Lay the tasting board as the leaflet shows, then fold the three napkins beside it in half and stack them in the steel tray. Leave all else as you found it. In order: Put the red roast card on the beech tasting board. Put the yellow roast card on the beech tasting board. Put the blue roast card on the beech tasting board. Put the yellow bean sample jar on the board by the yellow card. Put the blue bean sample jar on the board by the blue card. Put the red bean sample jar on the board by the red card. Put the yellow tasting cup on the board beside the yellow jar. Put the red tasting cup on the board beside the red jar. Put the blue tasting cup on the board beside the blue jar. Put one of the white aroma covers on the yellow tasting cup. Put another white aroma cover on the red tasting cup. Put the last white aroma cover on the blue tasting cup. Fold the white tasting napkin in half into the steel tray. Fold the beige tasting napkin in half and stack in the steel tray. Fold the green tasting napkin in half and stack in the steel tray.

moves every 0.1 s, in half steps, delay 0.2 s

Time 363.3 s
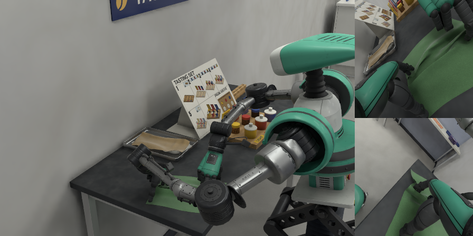C525 R527708546498600505458503409096t515488623i523605625m507599627r490540566l479539559e581654638 L477709547495600499457496410096t515512623i524394624m506402626r490460566l479461560e521661465

R495502487501508497500m500510499 L504502516498508501500m501490499
R497502486501508497500m500509499 L505502513498506501500m500489499
R496502488500506500500m500508499 L505502513500506500500m500489499
R498502488500506500500 L505502513500506500500m500491499
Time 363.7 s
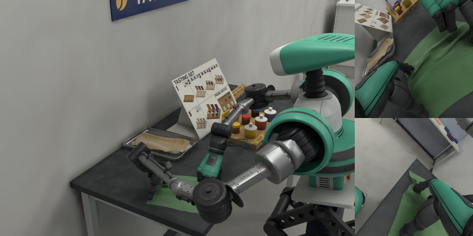C525 R527708544499600505453504412096t515488623i523605625m506603626r490540566l479539559e580654636 L478709550495600499452496412096t515512623i524394624m507400626r490460566l479461560e520662468

R498502488500506500500 L504500516498508501500m500493499
R498500488502506499500 L504500516497508499500
R496500488502506499500m500501499 L503502514500506500500
R496502488500506500500 L504500512500506500500m499500500
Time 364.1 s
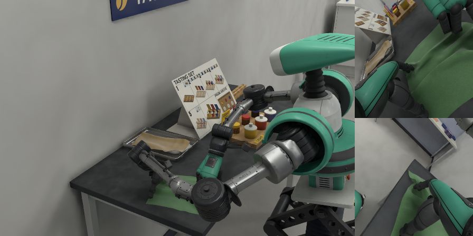C525 R526709542500600505449504414096t515488623i523605625m506609625r490540566l479539559e579655635 L479709552494600499448496414096t515512623i524394624m507390625r490460566l479461560e519663471

R498502488500506500500m500499500 L504502512500506500500m499501500
R498500488500506500500 L502502512500506500500m500502500
R498502488500506500500 L502502512500506500500
R497502490500506500500i501502499m500500501 L504502512498506501500m500501500
